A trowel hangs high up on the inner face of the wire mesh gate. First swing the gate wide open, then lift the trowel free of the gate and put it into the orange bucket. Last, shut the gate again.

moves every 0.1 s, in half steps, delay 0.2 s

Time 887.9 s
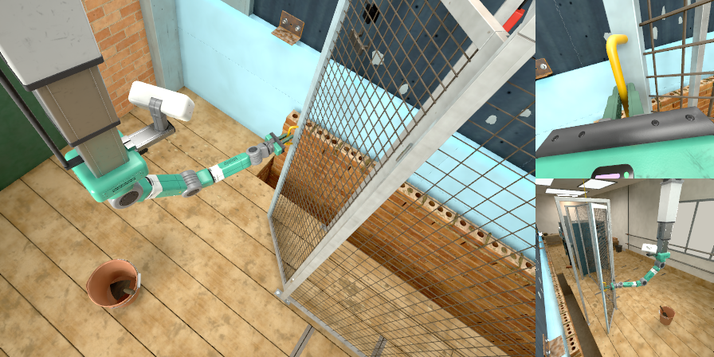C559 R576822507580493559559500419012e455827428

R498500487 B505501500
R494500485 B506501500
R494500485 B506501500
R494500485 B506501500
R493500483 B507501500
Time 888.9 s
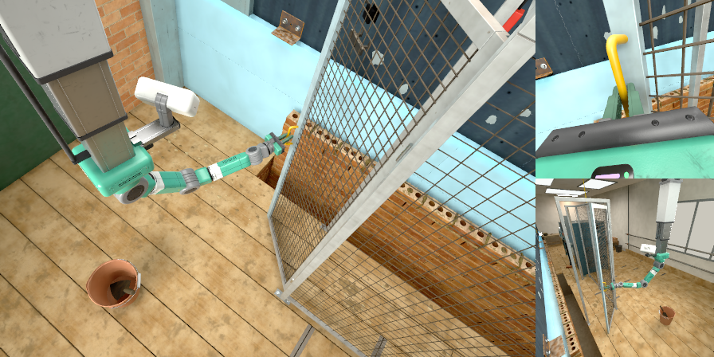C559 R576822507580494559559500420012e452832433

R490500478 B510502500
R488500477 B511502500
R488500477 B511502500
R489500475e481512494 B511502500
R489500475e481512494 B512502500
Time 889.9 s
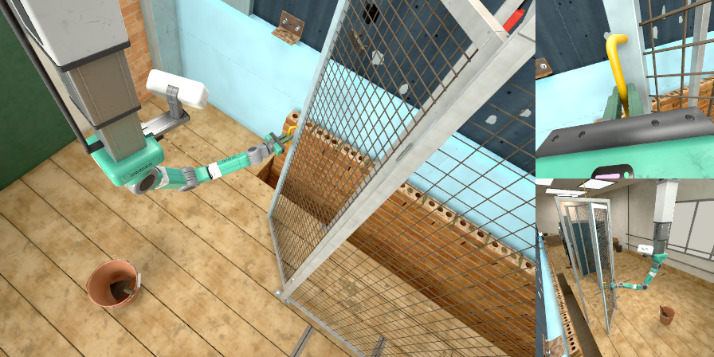C559 R576822507580494559559500420012e450839439

R487500470 B514503500
R487502470 B515503500
R485500470 B515503500
R485502470 B515503500
R483502469 B516503500
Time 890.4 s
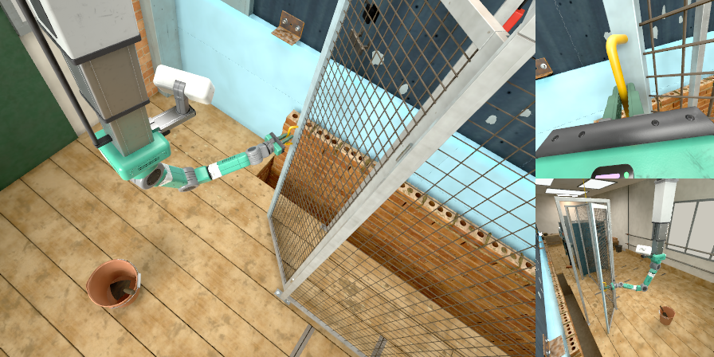C559 R576822507580494559559500420012e450843441

R483502467 B516503500
R485502468 B516504501
R483502467 B516504501
R481502469 B517503500
R481502469 B517503500
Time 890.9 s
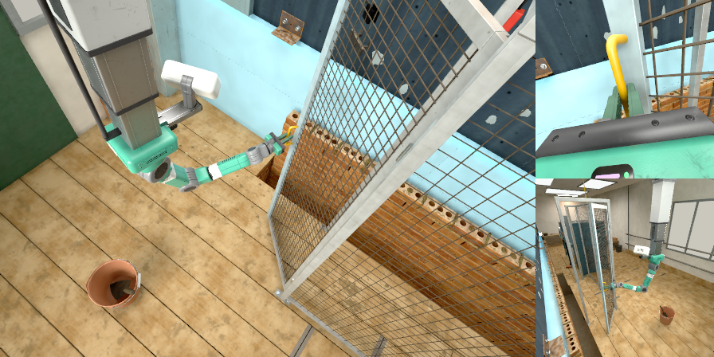C559 R576822507580493559559500420012e450846443

R483502467 B517503500
R481502467 B517503500
R481502467 B518504500
R481502467 B518504500
R481502467 B518503500
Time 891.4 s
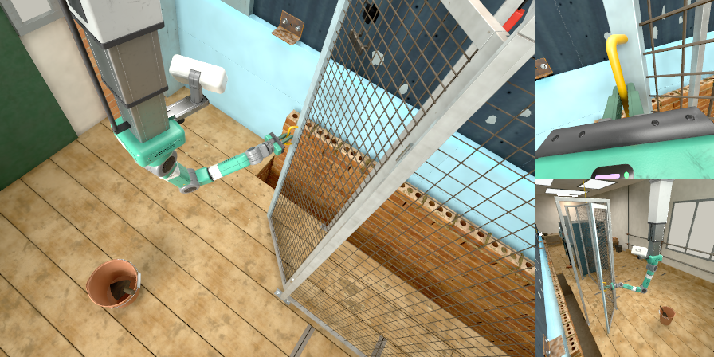C559 R576822507580493559559500420012e451850444

R481502469 B517503500
R480502466 B517504500
R480502466 B518504500
R480502466 B518503500
R481502467 B518503500
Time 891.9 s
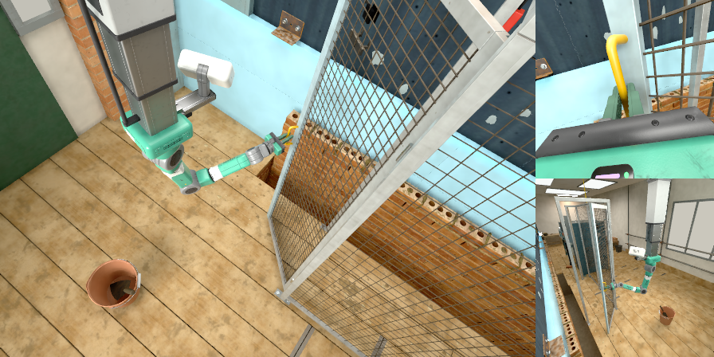C559 R576822507580493559559500420012e451852444

R482502465 B518504500
R480502464 B518504500
R481502467 B518503500
R480502466 B518503500
R482502465 B518504500
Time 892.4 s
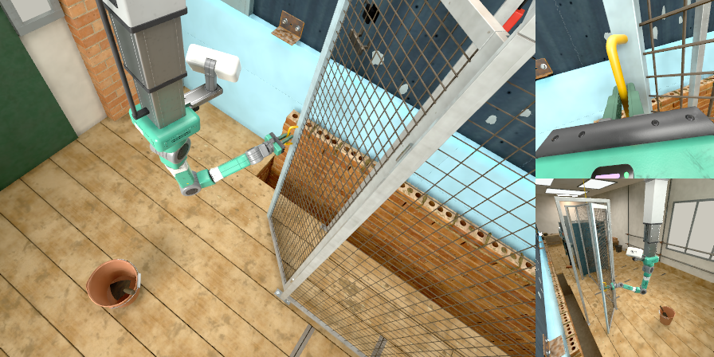C559 R576822507580493559559500419012e452854443

R480502464 B518504500
R481502467 B518503501
R481502467 B518503501
R481502467e485498457 B517504500
R481502469 B517504500
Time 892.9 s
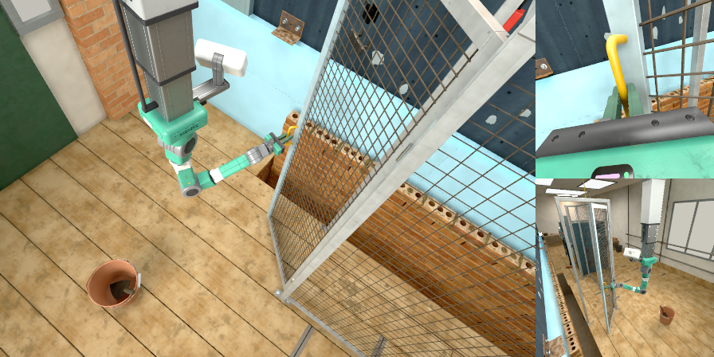C559 R576822507580493559559500419012e453855441

R481502469 B517503500
R483502469 B517503500
R483502469 B516503500
R481502469 B516503500
R481502469 B516503500
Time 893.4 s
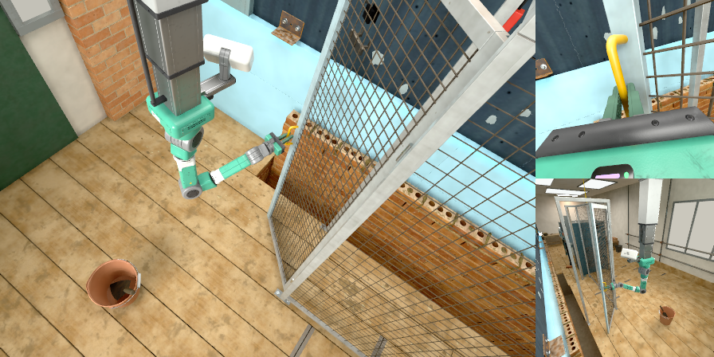C559 R576822507580493559559500419012e454854439

R483502469 B516503500
R485502470 B516503500
R484502472 B516504500
R484502472 B515503500
R483502474 B515502500
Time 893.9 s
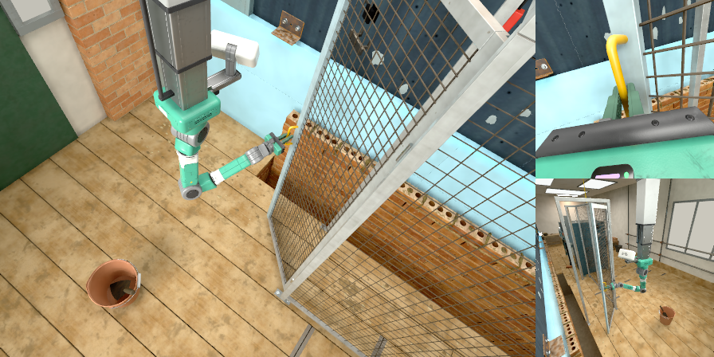C559 R576822507580493559559500420012e454852437

R485502474 B514503500
R485502474 B513503500
R483502475 B513503500
R487502475 B513503500
R487502477 B513502500
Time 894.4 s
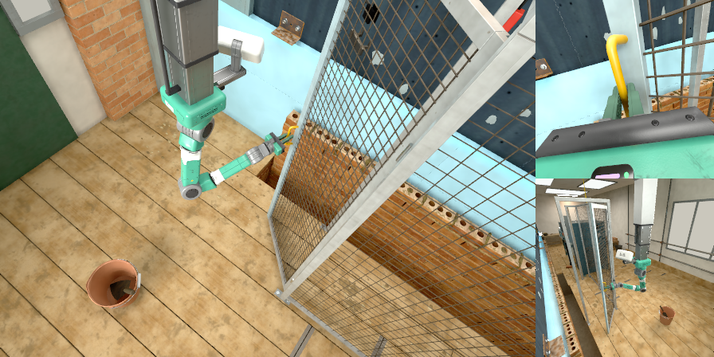C559 R576822507580493559559500419012e454850436

R487502477 B513502501
R487502477 B512503501
R488502479 B511502500
R487502481 B511502500
R489502482 B511502500
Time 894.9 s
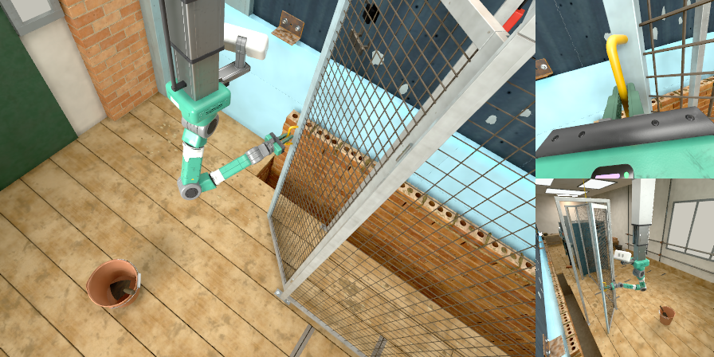C559 R576822507580493559559500419012e454846434

R489502482 B510502500
R490502484 B509502500
R490502484 B509502500
R490502484 B509501500
R492502487 B508501500
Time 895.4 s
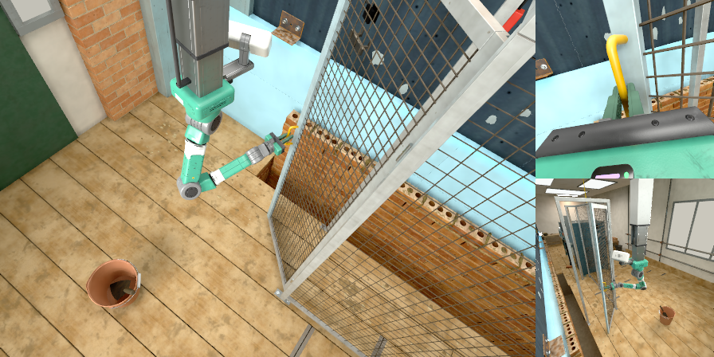C559 R576822507580493559559500419012e454843433

R492502487 B507502500
R492502487 B506502500
R491502489 B506501500
R495502490 B506501500
R495502490 B506501500
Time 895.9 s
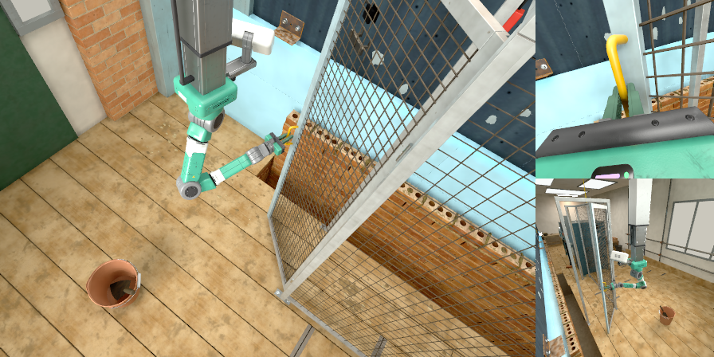C559 R576822507580493559559500420012e454839431

R494502492 B505501500
R496502492 B504501500
R496502494 B503501500
R497502495 B503500500
R497502495
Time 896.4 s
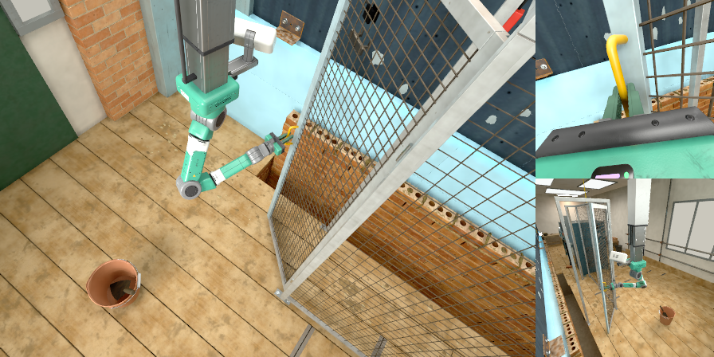C559 R576822507580493559559500419012e454837430

B502501500
R499502496
hold
hold
R510500501500502500500
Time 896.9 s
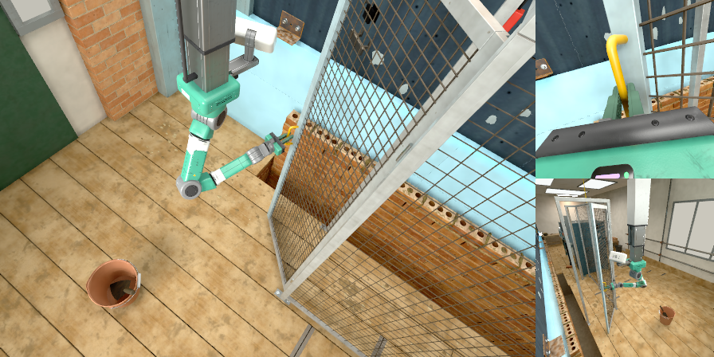C559 R576822507580493559559500419012e455836429

R524500504499506502500
R548502507497510501500
R567502507497514501500
R588502508497518503500
R601502506496520505500
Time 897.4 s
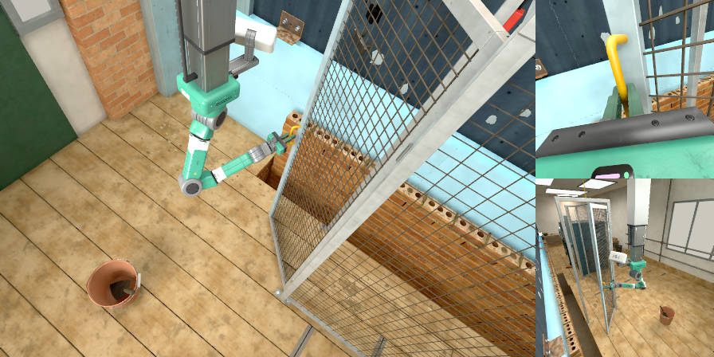C559 R581822508582494556556500417012e456842438

R615502504496522505500
R618502499496524505500
R620502493496524505500
R618502488496524505500
R617502483496526505500
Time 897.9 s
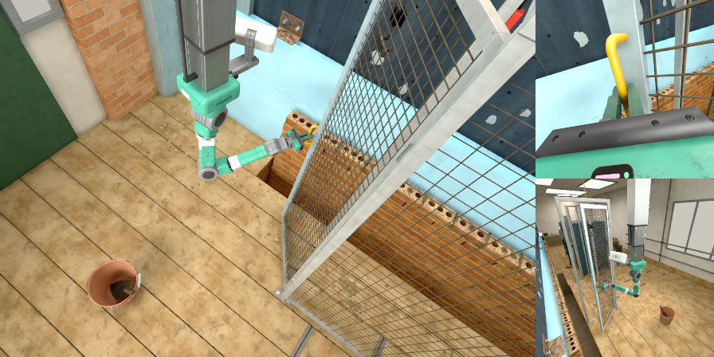C559 R608822511591498541541500409012e475854470

R617502477498526506500
R614502472498524506500
R612502467498524506500
R609502462498526506500
R610502458498526508500
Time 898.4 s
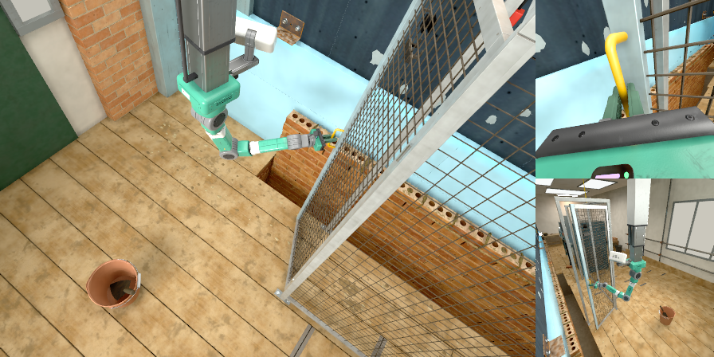C559 R639823508598503522522501402012e500849500

R608502451498524508500
R605502448499524508500
R598502446498522506500
R587502446498522506500
R576502449498518506500
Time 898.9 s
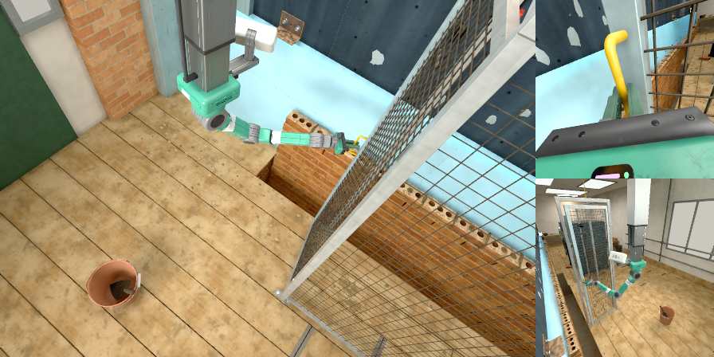C559 R669823499600508500500501400012e526832512

R562502453501516504500
R546502462501512504500
R531500470499510504500
R518500478
R509500484499504502500
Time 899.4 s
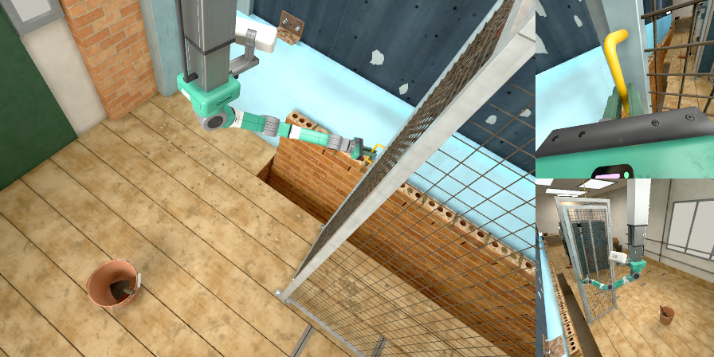C559 R689823488598511486485501401012e546812510

R502500488
hold
hold
R494500494498500499524
hold
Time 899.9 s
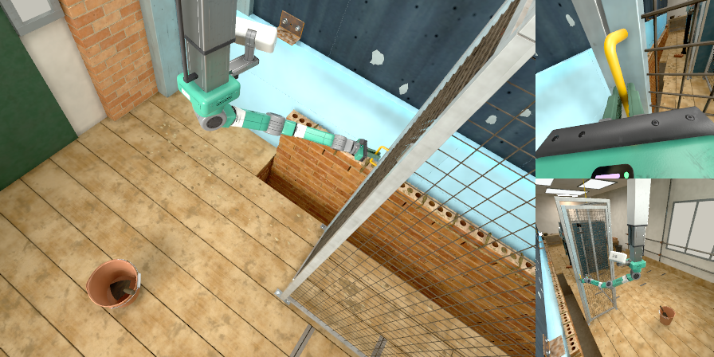C559 R693823486598513483483501402012e550806508

hold
hold
R498498499500500500486
R483498501
R462496507500500500533
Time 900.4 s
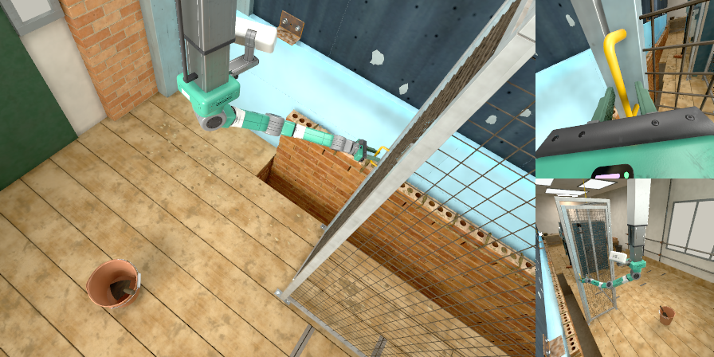C559 R692823485598512483483500402033e549807508

R435490512e442544561
R411484515500502500540e424550572
R398478517500502500529e413552568
R396476515500502500523e414546556
R414478512e429536542
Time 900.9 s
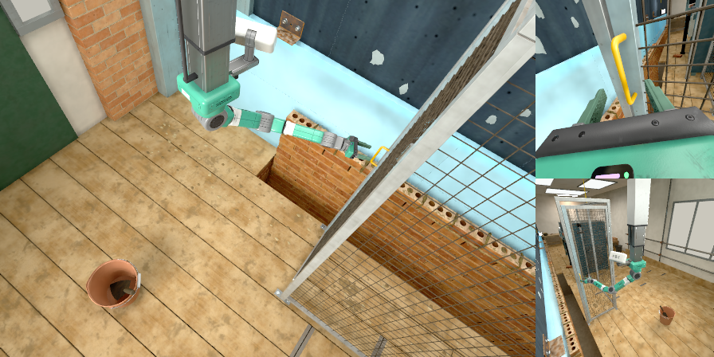C559 R677821488598513483483500402077e538816519

R438484509e449522528
R469492505e474510515
Re490502505
hold
hold
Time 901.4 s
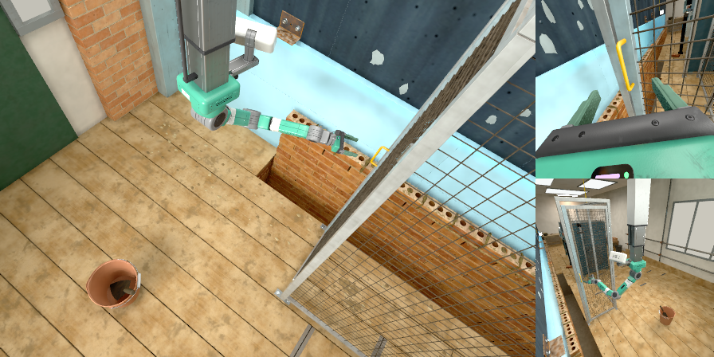C559 R660817491598513482482500402090e522824529

hold
hold
hold
hold
hold
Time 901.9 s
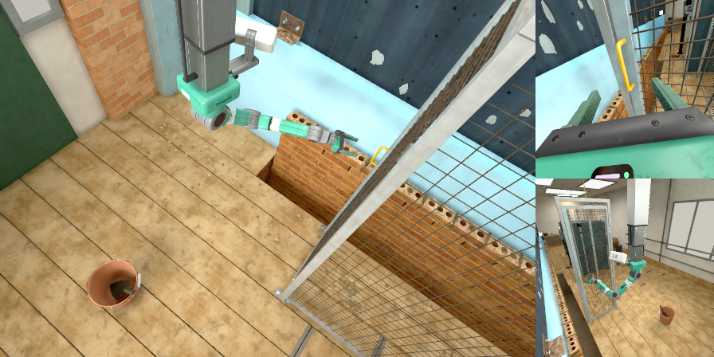C559 R660817490598513482482500402090e522824529

hold
hold
hold
hold
hold
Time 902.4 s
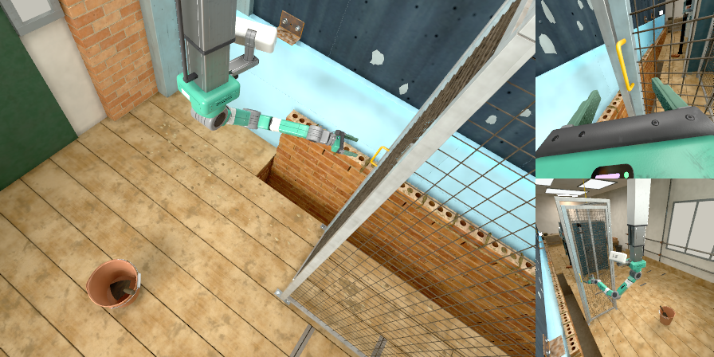C559 R660817490598513482482500402090e522824529

done
